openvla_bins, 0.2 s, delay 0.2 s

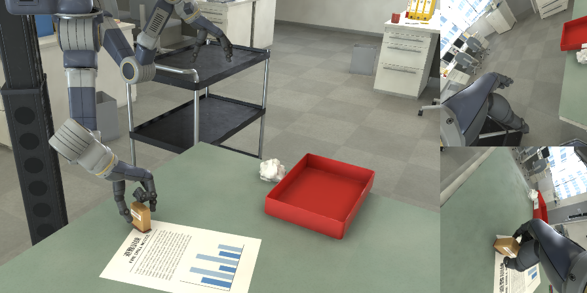R -183 151 1009, 23 96 17, 73 -29 63, 30, tips 15 15 124, 15 78 125, 6 43 74, -10 40 66, -22 39 60. L -29 -280 1388, -3 90 44, -97 7 -22, 96, tips 15 12 123, 21 -106 124, 4 -106 125, -13 -107 122, -28 -104 102. Camera 629, 3 -90 -44

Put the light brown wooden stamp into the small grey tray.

128 128 128 128 128 128 57 128 130 128 128 125 128 128 128 128 128 128 128 128 128 128 128 128 128 128 128 128 255 128 128 128 128 128 128 128 128 128 128 128 128 128 128 128
